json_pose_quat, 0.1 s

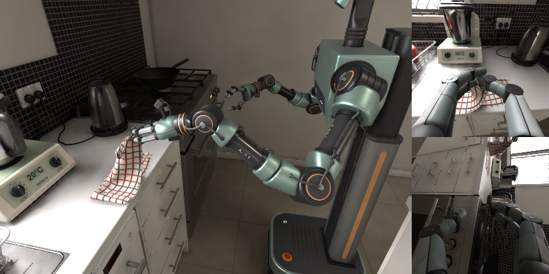R 498 -142 979, 71 66 -26, 19 18 96, 52, tips 0 -35 146, 12 34 147, -12 34 147. L 700 419 1085, 95 -6 -29, -7 -100 -3, 0, tips 0 2 141, 12 3 141, -12 -7 145. Camera 345 1008 1432, 20 -85 -49, -97 -22 -2
{"right": {"position": [0.498, -0.142, 0.979], "rotation": [0.242, 0.317, 0.728, 0.557], "gripper": 0.052, "thumb": [0.000, -0.035, 0.146], "index": [0.012, 0.034, 0.147], "middle": [-0.012, 0.034, 0.147]}, "left": {"position": [0.700, 0.419, 1.085], "rotation": [0.006, 0.803, -0.038, 0.594], "gripper": 0.000, "thumb": [0.000, 0.002, 0.141], "index": [0.012, 0.003, 0.141], "middle": [-0.012, -0.007, 0.145]}}

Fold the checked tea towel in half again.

{"right": {"position": [0.498, -0.141, 0.980], "rotation": [0.242, 0.317, 0.728, 0.558]}, "left": {"position": [0.702, 0.420, 1.086], "thumb": [0.000, -0.018, 0.128], "index": [0.012, 0.015, 0.134], "middle": [-0.012, 0.014, 0.134]}}
